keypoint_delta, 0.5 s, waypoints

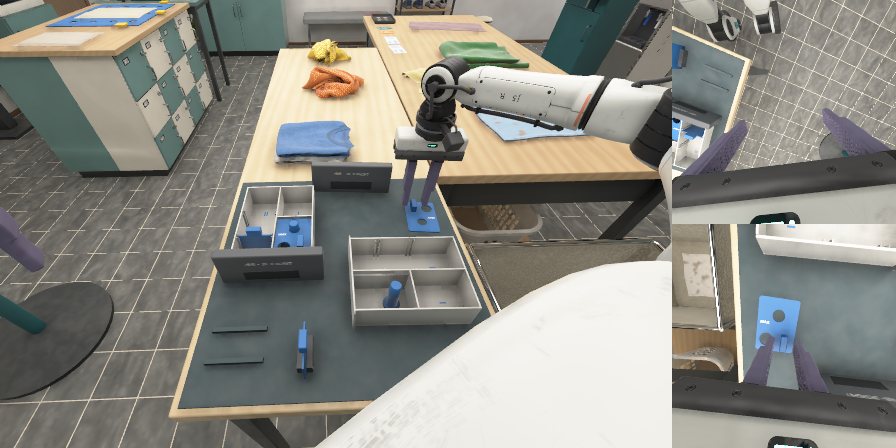R 180 442 507, 0 100 0, -100 0 4, 33. L -379 245 151, 0 100 0, -84 0 -55, 128. Base. Head -33 46. Camera 475, 0 72 69, 100 0 0

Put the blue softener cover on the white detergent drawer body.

R500514500489500501511500500 L500500500500500500500500500 B500500500
